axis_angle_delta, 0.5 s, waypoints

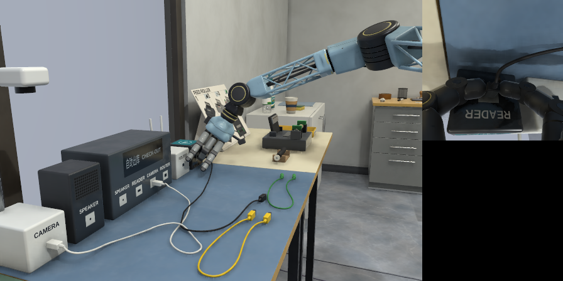R 781 -616 33, 54 1 -84, 6 100 5, 15, tips 0 -21 158, 30 125 157, 0 18 160, -30 125 157. Camera 603 678 382, 11 -97 -21, -99 -11 -1

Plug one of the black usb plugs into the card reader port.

position: 0.1 0.1 0.0; rotation: 0.02 0.10 0.99 0.2; gripper: 0.0; thumb: 0.0 0.9 -0.5; index: 0.0 -1.4 1.1; middle: 0.0 -1.6 -0.7; ring: 0.0 -1.4 1.1
